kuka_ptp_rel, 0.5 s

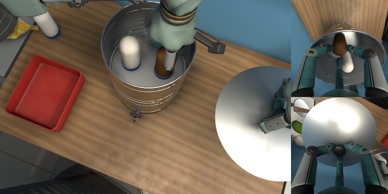R joints 101 37 -88 83 -125 124 94, 560 -232 365, 0 0 -100, 0 100 0, 22, tips 0 -20 146, 18 11 146, -14 9 146. L joints 96 5 -97 58 -115 106 -133, 603 11 276, 0 0 -100, -89 -46 0, 39, tips 0 28 147, 24 -13 146, -24 -14 146. Torso joints 446. Camera 368 -74 797, 21 13 -97, 54 -84 1

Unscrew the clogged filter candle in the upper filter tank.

R: PTP_REL {A1 0.08, A2 -0.01, A3 -0.02, A4 -0.02, A5 0.02, A6 0.05, A7 -0.04}
R: GRIP(7.3)
L: PTP_REL {A1 -0.27, A2 0.45, A3 0.23, A4 0.75, A5 -0.08, A6 -0.60, A7 -4.67}
L: GRIP(39.7)
